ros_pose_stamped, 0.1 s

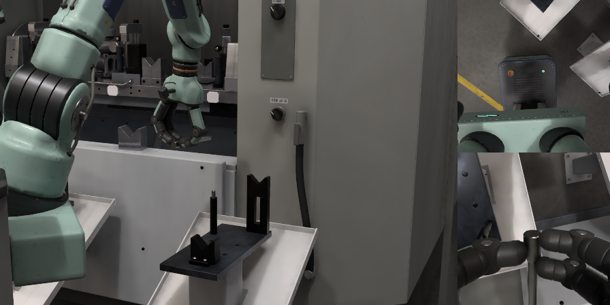R 424 -562 227, 14 7 -99, 84 52 16, 8, tips 0 -18 159, 15 14 160, -15 13 160. L 444 -73 538, 0 0 -100, 0 -100 0, 152, tips 0 92 177, 15 -91 178, -15 -91 178. Camera -1143 -122 556, 92 -34 -21, -34 -94 1
right_pose: {position: {x: 0.4244, y: -0.5620, z: 0.2267}, orientation: {x: 0.487, y: 0.870, z: 0.064, w: 0.046}}
right_gripper: {position: 0.0084}
right_thumb: {thumb_x: 0.0000, thumb_y: -0.0176, thumb_z: 0.1586}
right_index: {index_x: 0.0152, index_y: 0.0140, index_z: 0.1599}
right_middle: {middle_x: -0.0152, middle_y: 0.0127, middle_z: 0.1601}
left_pose: {position: {x: 0.4444, y: -0.0731, z: 0.5381}, orientation: {x: 1.000, y: 0.000, z: 0.000, w: 0.000}}
left_gripper: {position: 0.1523}
left_thumb: {thumb_x: 0.0000, thumb_y: 0.0921, thumb_z: 0.1766}
left_index: {index_x: 0.0152, index_y: -0.0906, index_z: 0.1780}
left_middle: {middle_x: -0.0152, middle_y: -0.0906, middle_z: 0.1780}

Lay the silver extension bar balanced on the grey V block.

right_pose: {position: {x: 0.4609, y: -0.5569, z: 0.2260}, orientation: {x: 0.470, y: 0.876, z: 0.086, w: 0.064}}
right_gripper: {position: 0.0000}
right_thumb: {thumb_x: 0.0000, thumb_y: -0.0049, thumb_z: 0.1513}
right_index: {index_x: 0.0152, index_y: 0.0039, index_z: 0.1540}
right_middle: {middle_x: -0.0152, middle_y: 0.0020, middle_z: 0.1541}
left_pose: {position: {x: 0.4443, y: -0.0731, z: 0.5382}, orientation: {x: 1.000, y: 0.000, z: 0.000, w: 0.000}}
